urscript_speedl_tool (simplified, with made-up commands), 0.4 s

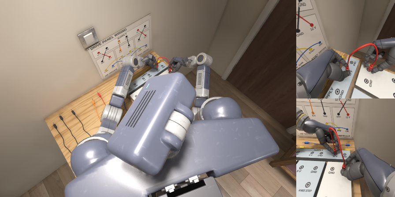R 113 892 653, -51 83 -21, -40 -1 92, 4, tips 15 34 125, 15 62 125, 7 43 73, -10 41 66, -22 39 59. L 25 887 682, 56 82 -9, -12 -2 -99, 0, tips 15 -36 124, 17 -58 126, 7 -45 63, -10 -42 56, -22 -42 51. Base. Camera 957, -3 89 45, 100 3 0

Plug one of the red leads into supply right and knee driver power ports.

right: speedl(in_tool([0.007, -0.001, -0.008, 0.04, 0.05, 0.03]), a=5)
right: rq_move(255)
right: set_thumb([0.001, 0.007, -0.002])
right: set_index([0.001, -0.007, 0.000])
right: set_middle([0.000, 0.000, 0.000])
right: set_ring([0.000, 0.000, 0.000])
right: set_little([0.000, 0.000, 0.000])
left: speedl(in_tool([0.000, 0.000, 0.000, 0.00, 0.00, 0.00]), a=5)
left: rq_move(255)
left: set_thumb([0.000, 0.000, 0.000])
left: set_index([0.000, 0.000, 0.000])
left: set_middle([0.000, 0.000, 0.000])
left: set_ring([0.000, 0.000, 0.000])
left: set_little([0.000, 0.000, 0.000])
set_base([0.000, 0.000, 0.000])
